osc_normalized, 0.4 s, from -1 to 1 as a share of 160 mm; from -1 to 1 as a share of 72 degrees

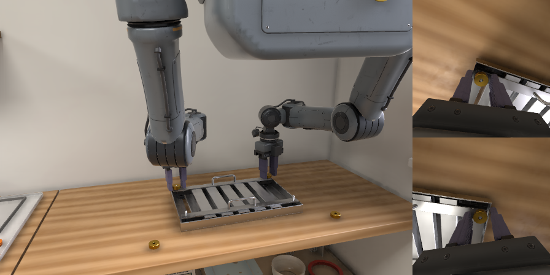R 473 -141 51, 0 0 -100, 38 -92 0, 38. L 457 191 51, 0 0 -100, 20 -98 0, 36. Base. Camera -473 260 458, 95 -18 -26, -19 -98 -3

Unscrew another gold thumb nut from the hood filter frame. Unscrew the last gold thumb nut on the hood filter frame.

[0.002, 0.001, 0.002, 0.000, -0.001, -0.123, 0.20, 0.000, 0.002, -0.001, 0.001, 0.001, -0.128, 0.22, 0.000, 0.000, 0.000]
